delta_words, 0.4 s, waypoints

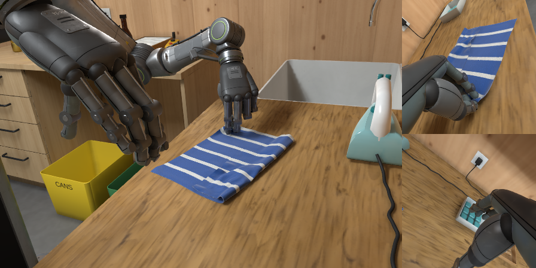R -128 185 399, 0 100 0, 91 0 -41, 114, tips 18 -13 147, 25 124 148, 5 125 149, -15 125 145, -33 123 122. L 52 392 851, 0 100 0, -11 0 99, 0, tips 18 -45 148, 29 -63 149, 8 -61 149, -12 -48 79, -25 -46 71. Camera 410, -3 43 90, 100 7 0

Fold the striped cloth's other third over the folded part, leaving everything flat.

R right 1 away 1 L right 1 up 31 near 14 ccw 7 open 1t501491498i499507498m499507498r500500499l500500500
